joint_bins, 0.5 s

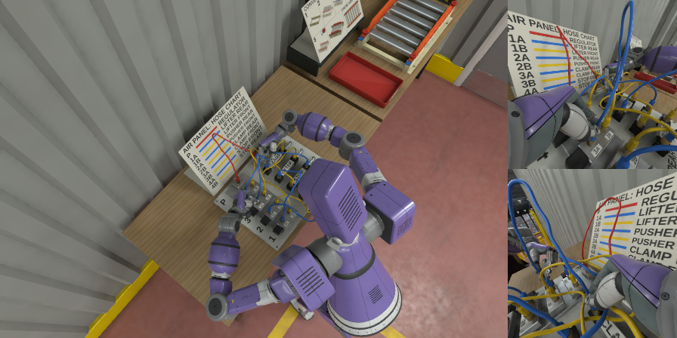R joints 100 29 -78 53 135 -72 -26, 554 -57 923, -59 46 -66, 61 79 1, 0, tips 16 37 125, 16 54 126, 6 44 66, -11 42 58. L joints 50 57 -33 122 76 -45 41, 445 89 923, -17 -70 -70, -97 26 -2, 0, tips 16 -37 125, 17 -55 126, 6 -44 66, -10 -42 58. Torso joints 406. Base. Camera -8 394 2370, 36 -24 -90, -60 -80 -2

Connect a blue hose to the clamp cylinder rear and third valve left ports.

133 129 130 127 128 121 133 56 127 115 129 127 140 129 128 128 133 129 127 134 131 134 134 132 138 125 129 45 127 137 129 126 118 129 128 128 131 128 129 132 129 128 128 128
